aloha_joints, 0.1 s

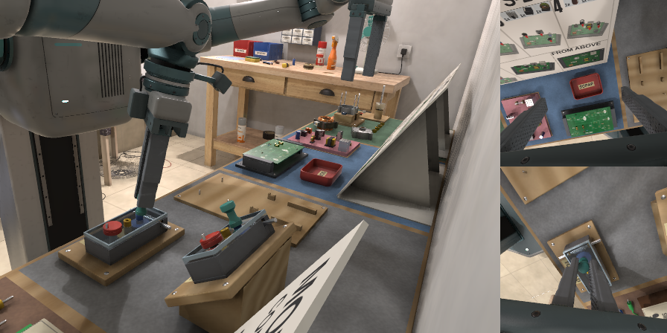R joints 101 27 -95 126 -75 94 -141, 423 -116 81, -11 -18 -98, 85 -52 0, 18. L joints 111 52 -85 97 -74 110 -132, 575 345 261, 0 0 -100, 0 -100 0, 128. Torso joints 580. Camera 820 -436 342, -50 78 -38, 82 57 8
[1.933, 0.913, -1.476, 1.698, -1.290, 1.913, -2.297, 1.00, 1.758, 0.476, -1.662, 2.199, -1.313, 1.635, -2.460, 0.14, 0.580]

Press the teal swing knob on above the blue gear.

[1.933, 0.912, -1.476, 1.698, -1.290, 1.913, -2.296, 1.00, 1.755, 0.481, -1.664, 2.204, -1.318, 1.634, -2.460, 0.07, 0.580]
